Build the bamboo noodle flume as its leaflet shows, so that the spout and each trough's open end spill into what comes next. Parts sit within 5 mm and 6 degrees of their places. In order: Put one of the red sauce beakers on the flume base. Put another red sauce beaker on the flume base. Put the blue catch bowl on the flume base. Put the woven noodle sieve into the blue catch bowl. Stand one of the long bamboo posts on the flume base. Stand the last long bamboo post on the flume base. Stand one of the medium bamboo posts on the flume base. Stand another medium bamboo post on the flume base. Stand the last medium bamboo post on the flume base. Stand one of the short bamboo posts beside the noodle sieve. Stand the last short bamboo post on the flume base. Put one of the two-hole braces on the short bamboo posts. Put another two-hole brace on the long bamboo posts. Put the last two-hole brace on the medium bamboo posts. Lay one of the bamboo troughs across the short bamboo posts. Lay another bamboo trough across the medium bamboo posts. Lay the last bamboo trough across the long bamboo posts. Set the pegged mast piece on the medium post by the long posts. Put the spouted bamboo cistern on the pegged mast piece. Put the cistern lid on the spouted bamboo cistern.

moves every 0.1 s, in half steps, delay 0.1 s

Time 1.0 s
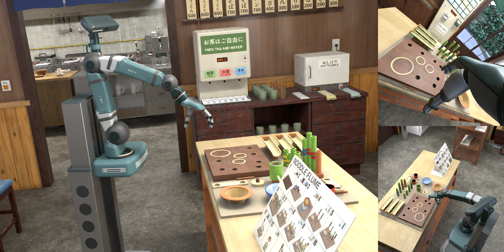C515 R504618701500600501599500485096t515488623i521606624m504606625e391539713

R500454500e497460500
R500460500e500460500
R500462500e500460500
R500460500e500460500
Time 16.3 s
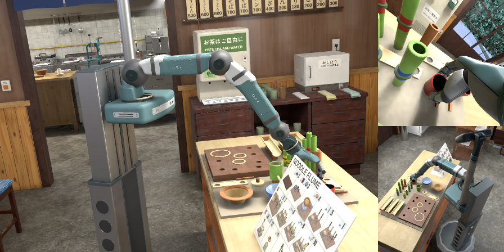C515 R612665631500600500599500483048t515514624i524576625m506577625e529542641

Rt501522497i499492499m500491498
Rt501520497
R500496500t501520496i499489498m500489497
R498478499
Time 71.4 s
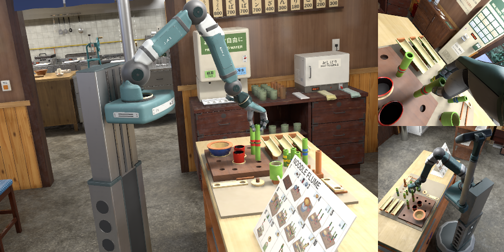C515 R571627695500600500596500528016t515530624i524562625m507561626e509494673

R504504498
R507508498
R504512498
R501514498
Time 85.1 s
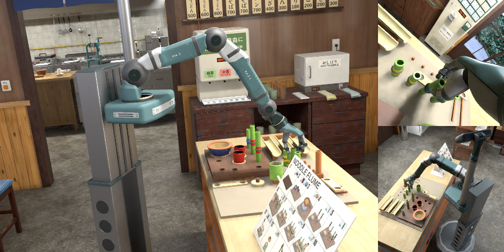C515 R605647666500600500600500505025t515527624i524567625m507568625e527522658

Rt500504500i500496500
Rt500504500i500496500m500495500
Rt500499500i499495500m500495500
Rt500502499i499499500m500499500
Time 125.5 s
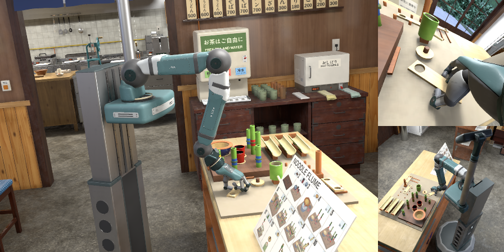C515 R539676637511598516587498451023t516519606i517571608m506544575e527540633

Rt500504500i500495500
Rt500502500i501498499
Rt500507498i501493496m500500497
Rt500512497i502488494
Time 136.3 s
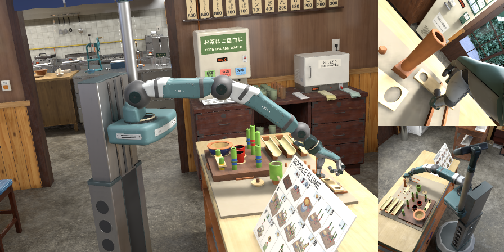C515 R634668633503599486600497505026t516518606i516575608m506544574e530568644

hold
hold
hold
hold
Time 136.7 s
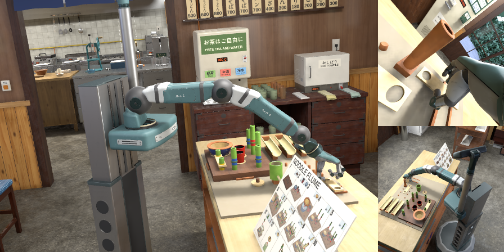C515 R634670633503599486600497505026t516518606i516575608m506544574e530570644

hold
R500512500
R500520500
R500522500
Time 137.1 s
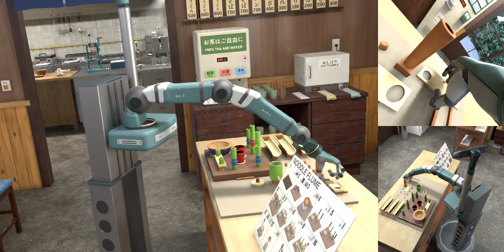C515 R634671633503599486600497505026t516518606i516575608m506544574e530572644

R498520499
R500510500
hold
hold
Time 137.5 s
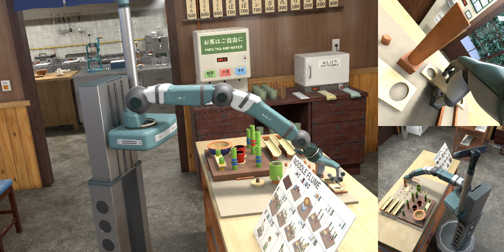C515 R634675633503599486600497505026t516518606i516575608m506544574e530575644

Rt500505500i500495500
hold
Ri500495500
Ri501495500
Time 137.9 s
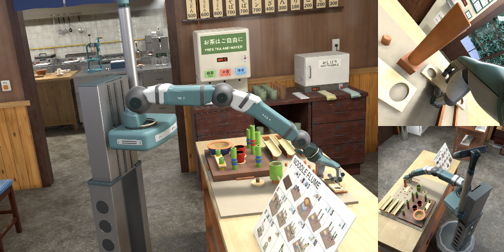C515 R634675633503599486600497505021t517522606i517571608m506544574e530575644

Rt500498500i500499499
Rt500500499i501497498m500500499
Rt500503499i500496498m500500497
hold
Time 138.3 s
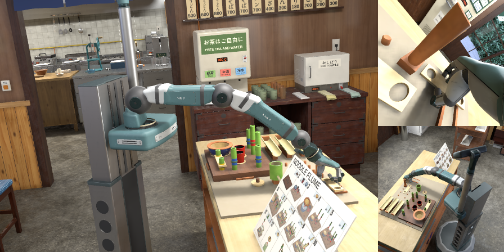C515 R634675633503599486600497505021t516521606i517569607m506544573e530575644

Rt501505499i501495499m500500497
Rm500500497
Rm500500497
Rt500504499i501494499m500500497
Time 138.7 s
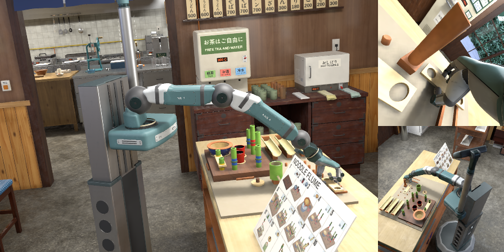C515 R634675633503599486600497505019t517523606i517569607m507544569e530575644

R500500500503504500500m500500497
R500500500506506499500
R498500499507510501500m500500497
R498500499510514500500
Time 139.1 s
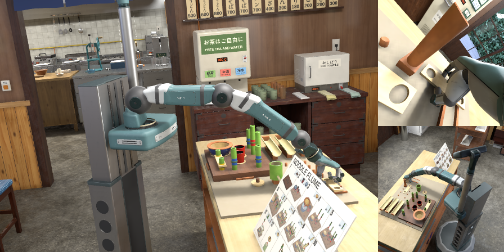C515 R634675633503599489600497502019t517523607i517569608m507544566e530575644

R498500499516520499500
R500500500518524499500m500501498
R500500500520524498500
R498502499518524496500
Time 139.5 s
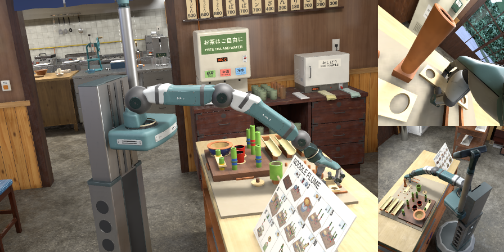C515 R634675633503600500599497486019t517523607i517569608m507544563e530575643

R498500499518524496500
R500500497516524495500
R500500497514518495500
R500500500508510496500
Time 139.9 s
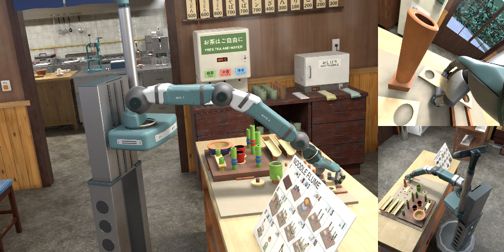C515 R634675633507599512595497469019t517523607i517569608m507545563e530574643

R500500500504506498500
R500500500503504500500
R500500500503504500500
hold
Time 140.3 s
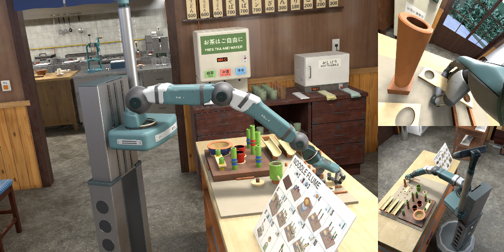C515 R634675634509598515593497464019t517523607i517569608m507545563e530574643

hold
Rt500503499i500496499
Rt500501500i500498500
Rt500499500i500501500
Rt500496501i500503500
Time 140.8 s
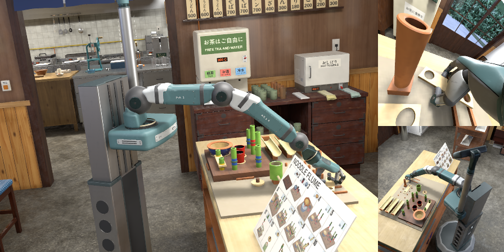C515 R634675634509598516593497464019t517523607i517570608m507545563e530574643

Rt499495501i500504500
Rt499496500
Rt500499499i500503499m500499503
Ri499501499m500499506
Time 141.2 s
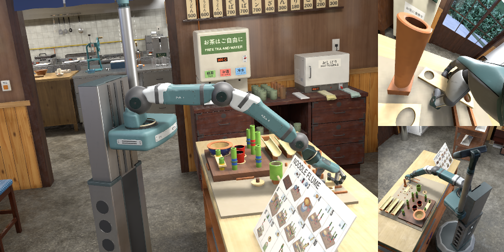C515 R634675634509598516593497464026t516518607i517574608m507545563e530574643

Rt500501499m500500507
Rm500500506
Rm500500506
hold
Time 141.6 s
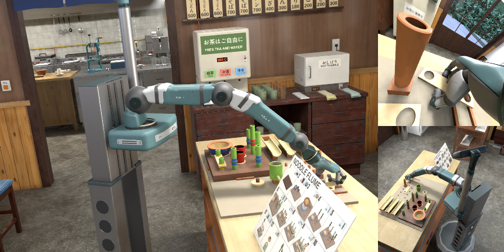C515 R634675634509598516593497464026t516519606i516574608m507544570e530574643

hold
hold
R499500502497496500500t501505500i501495500
hold
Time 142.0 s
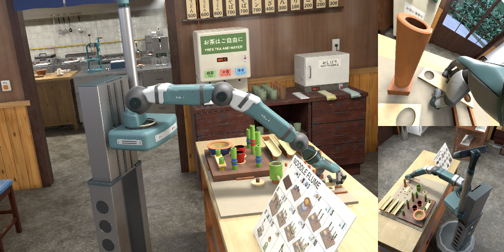C515 R634675634509598516593497464025t516519606i516574608m507544574e530574643

Ri501495500
Rt500498500i500499500
Rt499502499i500495498m500500499
Rt500508498i501490496m500500497
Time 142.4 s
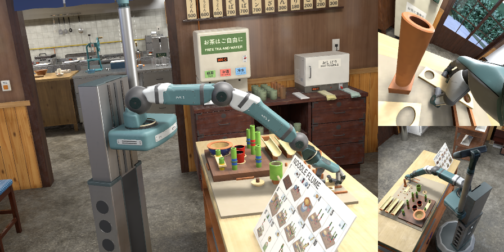C515 R634675634508599515594497465021t517521607i517571608m507544574e530573643

Rt501513496i502487494
Ri502489495m500500497
Rt501515495i502487495m500500497
Rm500500497
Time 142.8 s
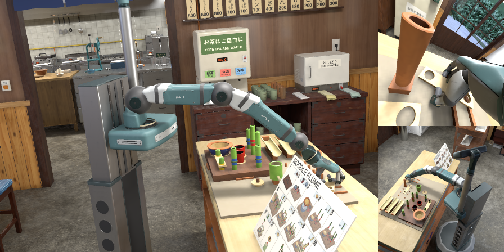C515 R634675634508599515594497465018t517523606i517568606m507544570e530573643

Rm500500497
R500496500m500500497
R498480499
R497460500m500500497
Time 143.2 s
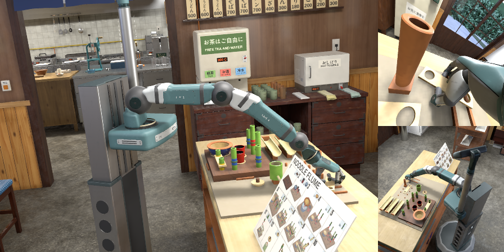C515 R634674634508599515594497465018t516523607i517568607m507544567e530573643

R486434502502502501500
R470416502
R445416503502502501500t502514495m500501498
R422430505502502501500
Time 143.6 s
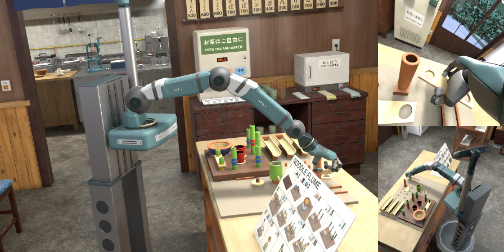C515 R629660634509598515593497464018t516523607i517569607m507544564e528558643

R406448510502504501500
R398464514503504502500
R399470523503502502500
R402470535503500502500
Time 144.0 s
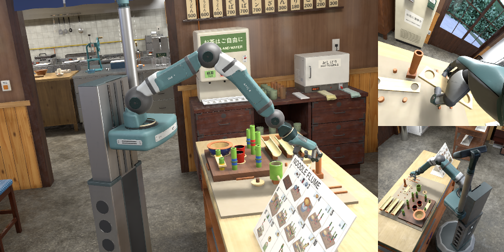C515 R609649636509598517592498462018t517523607i517568607m507545563e520535644

R408470550503496502500
R412468561503494502500
R420468570503492502500
R427468575503490502500
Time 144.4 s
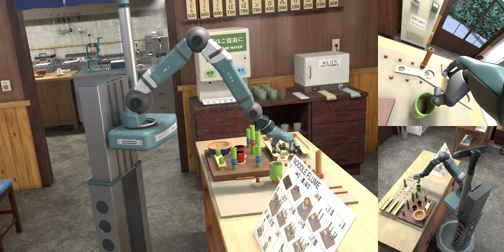C515 R589642647509598519593498464018t517523607i517568607m507545563e510519648

R433466582503488502500
R438466589503486502500
R445466594503482502500
R452466597503482502500
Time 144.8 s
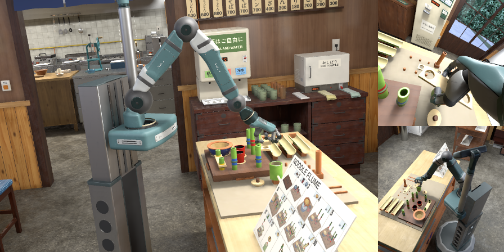C515 R575635664506598521596500473018t517523607i517568607m507545563e500509655

R461468602503480502500
R472470608503478502500
R487470611503478502500
R500474614503478502500
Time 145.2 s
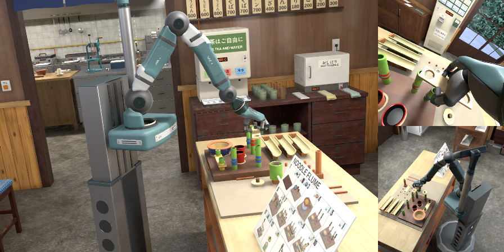C515 R567627687501597523599501490018t517523607i517568607m507545563e490503664

R509480616502478501500
R512490611502480501500
R511510590502484501500
R510524566503490500500
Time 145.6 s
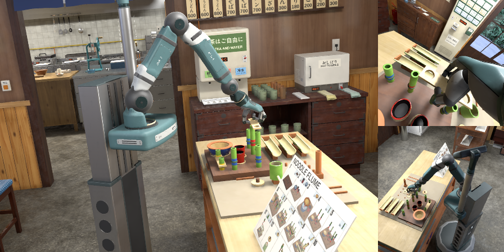C515 R569625707497597524600502503018t517523607i517568607m507545563e490504670

R503526538501494498500
R499520517
R499510504
R499504502
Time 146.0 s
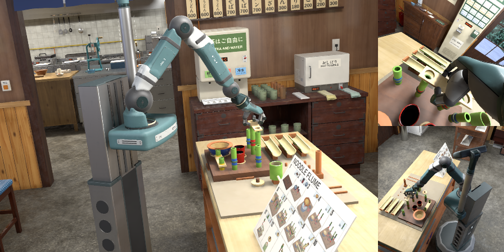C515 R569630714497597524600502507018t517523607i517568607m507545563e494508675

hold
hold
R500500500500500503500
R500502500498500506500
R502504501497500508500t501515494i502487496
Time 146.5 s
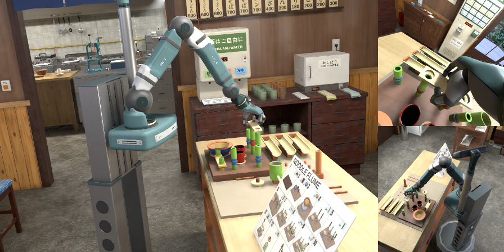C515 R569630714496597524600502507018t517523607i517568607m507545563e494508675

R502506501497500508500
R501510498
R500512497
R500512500
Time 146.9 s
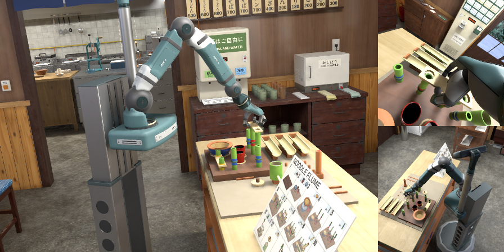C515 R569631714491597522599507507018t517524607i517569608m507545563e496509676

R500512500
R500508500
hold
hold
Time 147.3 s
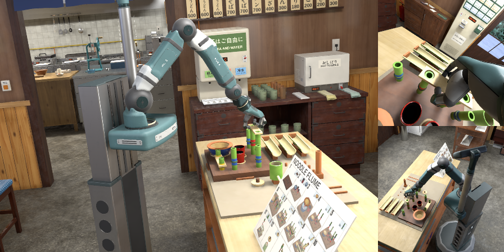C515 R569634714491597522599507507018t517524607i517569608m507545563e497511676

R500518500
R500538500
R500550500
R500552500
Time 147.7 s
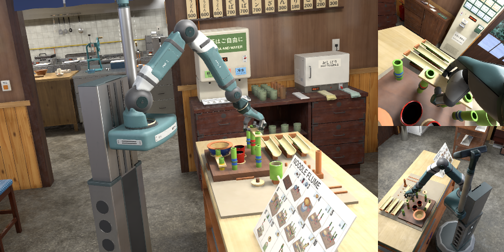C515 R569638714491597522599507507018t517524607i517569608m507545563e499513677

R498554499
R498552499
R501542498
R501528498
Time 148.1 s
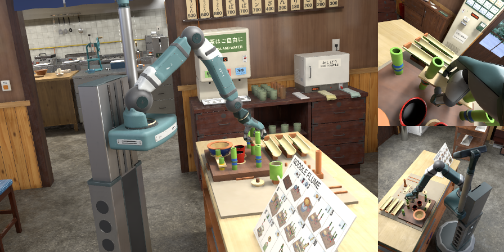C515 R569650714491597522599507507018t517524607i517569608m507545563e506520680

R500512500
hold
R498502499
hold
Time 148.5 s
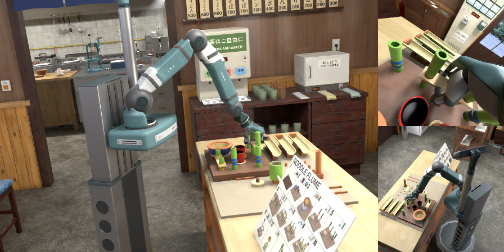C515 R569653714491597522599507507018t517524607i517569608m507545563e508523681

Rt501511496i502489497
R500500500t500504499i500496499
Rt500499500i500501500
R500500500t499496501i499503500
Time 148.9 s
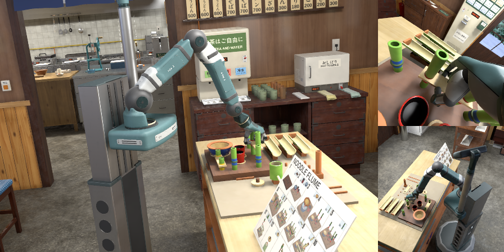C515 R569653714492597522600507507019t517524607i517569608m507545563e508523681

Rt499495501i499504500
Ri500503500
Rt500499499m500499502
R500496500m500499505
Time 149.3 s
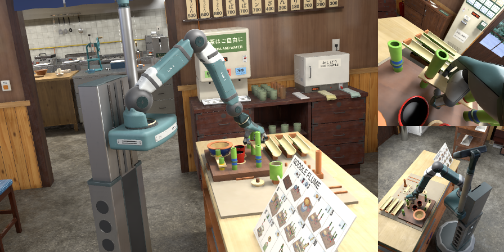C515 R569653714491597522599507507025t516519608i516573608m507545563e508523681

R500480500500498500500m500498507
R503462500497496500500m500499507
R515454497496494499500m500500506
R535458494492492497500t499497500i499503500m500501504
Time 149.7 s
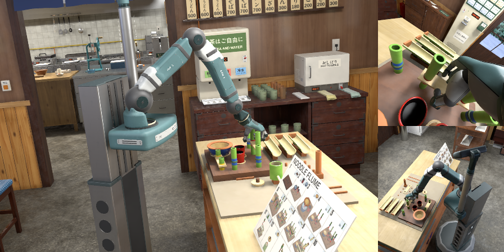C515 R570649714491597521599507508024t516519607i517574608m507543570e506520680

R563472491488486496500
R584488484484482495500t499495502i499506502
R591502474479478494500t499494505i499506505m500500501
R588510462478476493500t499496504
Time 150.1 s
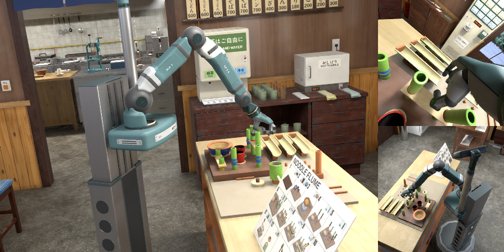C515 R582643712492599512598505517029t516516607i516577608m507544573e507521678

R570516443475474493500t500495508i500506508
R552520424473474492500i500504507
R530520409473472492500i500503505
R515518403472472493500t500499502
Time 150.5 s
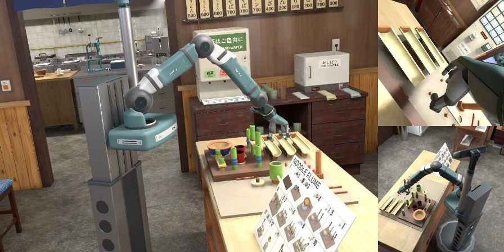C515 R598646700497600492594506535040t515510615i515585617m507544574e515529674

R505518400471472495500
R499520398471472495500t500499501
R499520398472474496500
R503520396473476499500
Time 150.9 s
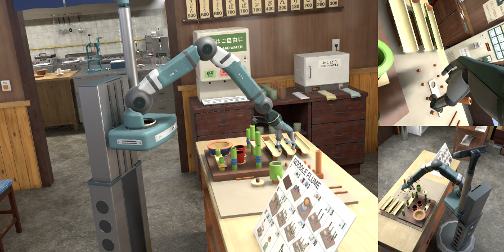C515 R600651675506595469583512554041t515509617i515586619m507544574e518530664

R510520396476480499500t500499500
R517520399477484500500
R528526408482486501500
R535532419484490501500
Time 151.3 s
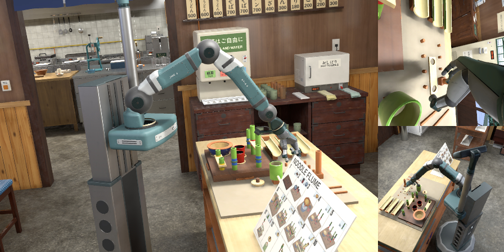C515 R603655656512589455576521562042t515508618i515586619m507544574e520533657

R529542439
R518548464497502500500
R508538481
R502522494
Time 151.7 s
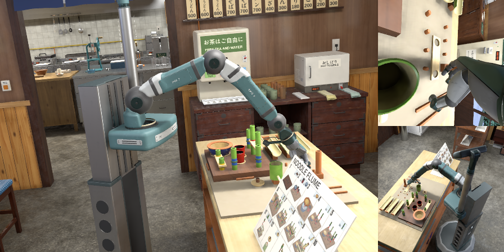C515 R609663643513585450573526563042t515508618i515586619m507544574e525544651

R498508499
R500502500
R500500500
hold
R500502500
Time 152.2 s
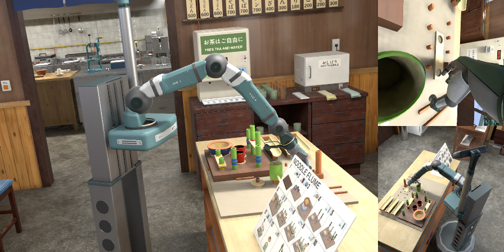C515 R609666642513585449574526562042t515508618i515586619m507544574e525546651

R500510500
R500520500
R500520500
R498516499
